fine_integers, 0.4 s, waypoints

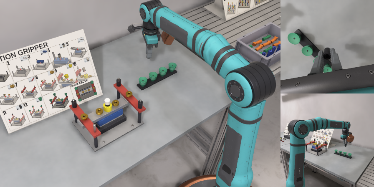R 707 -68 110, 0 -1 -100, 90 -43 1, 18. Base. Camera -172 697 1031, 54 -45 -72, -60 -80 4
70705,-6849,10995,26455,16778,-63,1813,0,0,0

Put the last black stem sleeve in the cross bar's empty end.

62963,7238,15322,26499,16948,-35,1313,-3,0,1
